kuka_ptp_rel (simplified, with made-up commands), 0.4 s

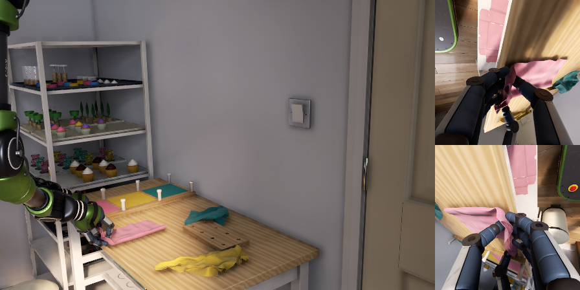R joints -54 -22 79 -90 -46 -47, 341 -53 805, 47 23 -86, -88 18 -43, 0, tips 0 -8 146, 12 5 148, -12 6 148. L joints -58 -19 77 -87 -48 -49, 343 22 805, 46 -24 -86, 89 16 43, 0, tips 0 9 147, 12 -5 148, -12 -5 148. Torso joints 802. Base. Camera -134 -1303 1383, 59 78 -21, 80 -60 -3

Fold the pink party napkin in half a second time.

R: PTP_REL {A1 5.19, A2 -1.85, A3 7.34, A4 6.82, A5 6.18, A6 -11.13}
R: SET_thumb({thumb_x 0.0, thumb_y 2.0, thumb_z -1.7})
R: SET_index({index_x 0.0, index_y -1.9, index_z -0.9})
R: SET_middle({middle_x 0.0, middle_y -2.2, middle_z -1.1})
L: PTP_REL {A1 3.66, A2 -1.80, A3 7.17, A4 6.71, A5 3.55, A6 -10.07}
L: SET_thumb({thumb_x 0.0, thumb_y -1.5, thumb_z -1.0})
L: SET_index({index_x 0.0, index_y 2.0, index_z -1.1})
L: SET_middle({middle_x 0.0, middle_y 2.0, middle_z -1.2})
